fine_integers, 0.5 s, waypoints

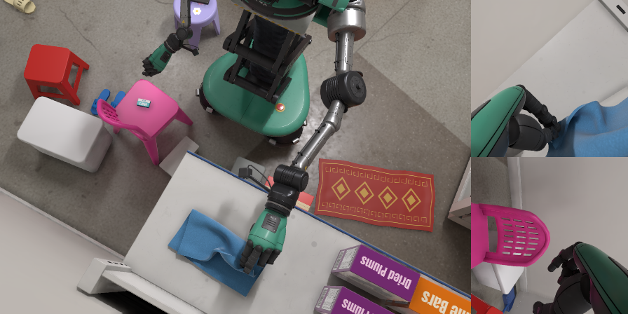R 309 -399 578, 21 -76 -61, 96 26 -1, 34, tips 15 13 125, 15 80 126, 7 43 74, -10 40 66, -21 39 60. L 855 313 1179, 76 5 -64, -64 -3 -77, 0, tips 14 -40 125, 22 -43 123, 7 -53 126, -10 -43 56, -22 -42 51. Camera 909 293 2189, -25 -11 -96, -47 88 2
30897,-39927,57756,14104,18529,-6969,3378,1508,1311,12454,1509,8035,12570,651,4344,7384,-970,4031,6583,-2098,3863,5983,85479,31258,117866,-17423,16437,-7598,0,1357,-4000,12470,2227,-4325,12317,700,-5250,12626,-1015,-4256,5595,-2173,-4162,5111

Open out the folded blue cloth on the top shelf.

30885,-39927,57756,14104,18529,-6969,3388,1512,1309,12454,1521,8112,12574,652,4349,7371,-972,4002,6567,-2072,3864,6001,85470,31266,117844,-17422,16435,-7599,2358,1526,-2758,12427,2384,-6520,12535,682,-6646,12474,-1012,-4034,6422,-2126,-3952,5746
